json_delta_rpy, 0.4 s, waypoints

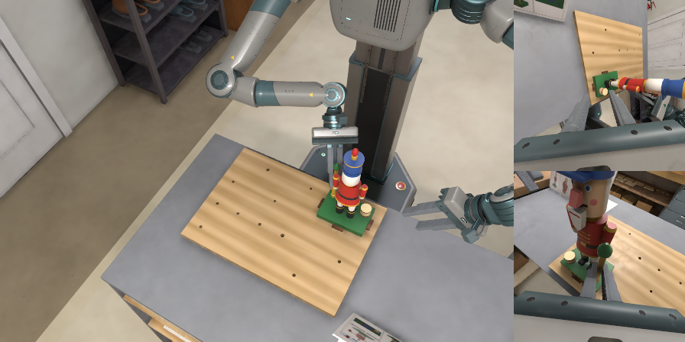R 484 79 965, 62 35 -70, 50 -87 0, 11. L 537 323 1043, 0 -64 -77, 0 -77 64, 45. Base. Camera 1194 330 2101, -46 -34 -82, -51 86 -7

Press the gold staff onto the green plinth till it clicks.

{"right": {"position": {"x": -0.1, "y": 0.3, "z": -13.9}, "rotation": {"roll": 0.4, "pitch": 0.0, "yaw": 0.0}, "grip": 0.00}, "left": {"position": {"x": 0.1, "y": 0.0, "z": -0.1}}, "base": {"forward": -0.1, "left": -0.1, "turn_left": 0.0}}
